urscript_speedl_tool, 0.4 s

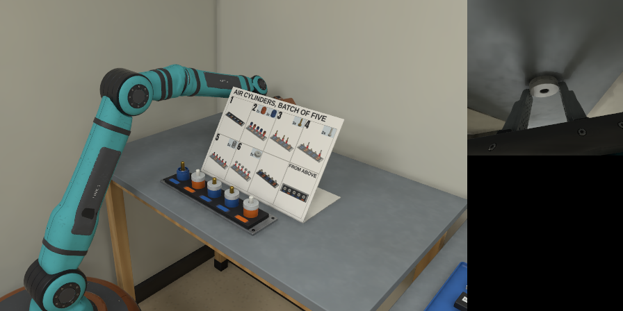R 175 644 1451, 42 82 -39, 68 0 73, 41. Base. Camera 664, 1 43 90, 100 -1 0

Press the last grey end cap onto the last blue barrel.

speedl(in_tool([0.016, -0.041, -0.072, -0.02, 0.00, -0.04]), a=5)
rq_move(181)
set_base([0.000, 0.000, 0.000])
